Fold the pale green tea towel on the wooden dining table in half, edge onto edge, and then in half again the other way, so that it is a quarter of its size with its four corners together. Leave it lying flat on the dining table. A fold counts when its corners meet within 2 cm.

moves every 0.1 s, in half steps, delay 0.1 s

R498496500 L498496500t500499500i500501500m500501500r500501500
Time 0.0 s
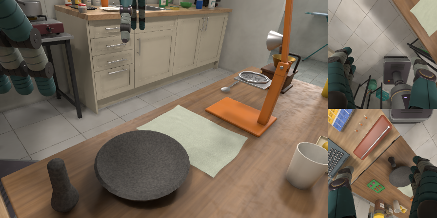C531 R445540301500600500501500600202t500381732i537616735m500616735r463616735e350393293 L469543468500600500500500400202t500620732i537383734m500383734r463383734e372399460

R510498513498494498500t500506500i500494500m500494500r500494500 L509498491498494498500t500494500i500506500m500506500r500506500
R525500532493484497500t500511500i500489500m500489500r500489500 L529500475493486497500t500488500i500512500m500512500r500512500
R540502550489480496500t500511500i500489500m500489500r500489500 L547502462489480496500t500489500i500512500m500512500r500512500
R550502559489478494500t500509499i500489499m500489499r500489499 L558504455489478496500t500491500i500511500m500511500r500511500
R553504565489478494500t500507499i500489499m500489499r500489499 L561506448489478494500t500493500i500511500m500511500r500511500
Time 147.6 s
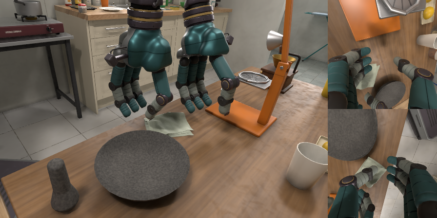C531 R489585387499600501419498559031t500469732i537529735m500528735r463529735e404447332 L541580395526594476549466419078t500555732i537448734m500448735r463447735e409474426

L475498589502490512500
L479502572499490508500
L484502543499494504500
L488498516
hold
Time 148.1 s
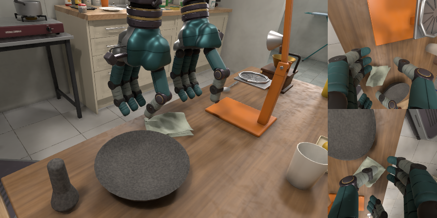C531 R488584388499600501419498559031t500469732i537529735m500528735r463529735e404447332 L537581413521595477557469424078t500555732i537448734m500448735r463447735e409472435

hold
R498496498
L494496501
hold
L492496501
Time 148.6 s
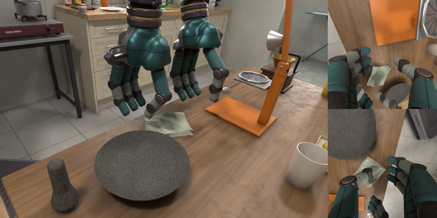C531 R488584388498600501419498559031t500469732i537529735m500528735r463529735e404447332 L537581414521595478557470424078t500555732i537448734m500448735r463447735e409472435

L490496500
R498496498
hold
hold
hold
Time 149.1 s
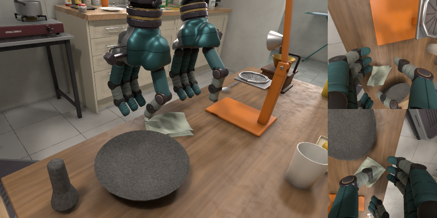C531 R488584388498600501419498559031t500469732i537529735m500528735r463529735e404447332 L537580414521595478557470423078t500555732i537448734m500448735r463447735e409471435

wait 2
Le504538514
Le505538519
Le504538526
Le505538532
Le506540538
Le505540544
Le506542550
R498496498 Lt500499500i500501500m500502500r500502499e506544554
R490480487 L489496496504506501500t500493500i500507500m500507500r500508499e505544548
R480458473 L482496489510512502500t500488500i500511500m500512500r500512500
R471448456 L482490487518520501500t500488500i500511500m500512500r500512500
R463454445 L477484483522526501500t500488500i500511500m500512500r500512500
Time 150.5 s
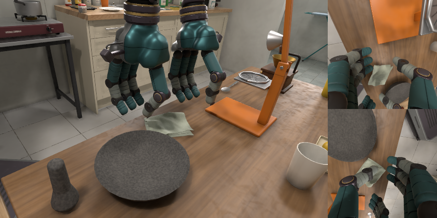C531 R486581385499600501419499559031t500469732i537529735m500529735r463529735e402442329 L535582412518596480555473421067t500549732i537454734m500454735r463454734e409472438

R468468448 L473498480521522503500t500498500i500501500m500501500r500501500
R476480463 L475504482515518504500t500490498i500505499m500505499r500505499
R482486473 L479502485512516502500t500497500i500503500m500503500r500503500
R484486474 L478502489512514502500t500496500
R484486478 L477500485512514502500t500501501i500499501m500500501r500499501
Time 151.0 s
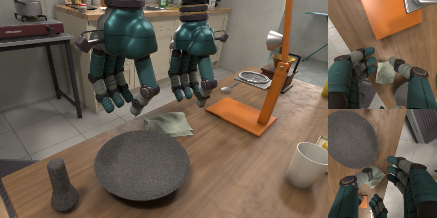C531 R479573374500600502419499559031t500469732i537529735m500529735r463529735e395432319 L530582409514599493538488408044t500537731i537463734m500465734r463465734e409474432

R487490484 L477500485514514502500t500490497i500504499m500505498r500505499
R490492487 L478502487514516502500t500500501i500501500m500501500r500501500
R490494489 L478504487514516502500t500498500m500502500r500502500
R493494491 L478504489513514504500t500504502i500501501m500498501r500499501
L478502487513514504500
